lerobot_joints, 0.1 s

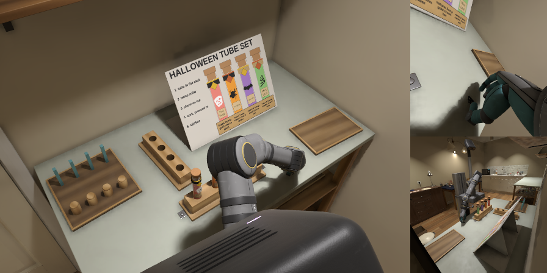R joints 19 55 -46 102 -67 -15 105, 339 -447 14, 2 -7 -100, 32 -94 7, 18, tips 14 18 91, 14 61 91, 5 37 63. Torso joints 598. Base. Camera -71 211 960, 55 -39 -74, -57 -82 0
{"j1.pos": 18.7, "j2.pos": 54.8, "j3.pos": -45.6, "j4.pos": 102.3, "j5.pos": -66.9, "j6.pos": -14.9, "j7.pos": 105.2, "grip.pos": 22, "thumb_x.pos": 13.8, "thumb_y.pos": 18.3, "thumb_z.pos": 90.6, "index_x.pos": 13.8, "index_y.pos": 60.8, "index_z.pos": 91.5, "middle_x.pos": 5.0, "middle_y.pos": 36.6, "middle_z.pos": 62.5, "t1.pos": 597.5, "forward.pos": 0.0, "left.pos": 0.0, "turn_left.pos": 0.0}

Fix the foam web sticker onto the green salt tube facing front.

{"j1.pos": 18.6, "j2.pos": 54.9, "j3.pos": -45.5, "j4.pos": 102.3, "j5.pos": -66.7, "j6.pos": -14.4, "j7.pos": 105.7, "grip.pos": 18, "thumb_x.pos": 13.8, "thumb_y.pos": 21.3, "thumb_z.pos": 90.1, "index_x.pos": 13.8, "index_y.pos": 57.3, "index_z.pos": 91.0, "middle_x.pos": 4.7, "middle_y.pos": 36.6, "middle_z.pos": 62.8, "t1.pos": 597.5, "forward.pos": 0.0, "left.pos": -0.1, "turn_left.pos": 0.0}
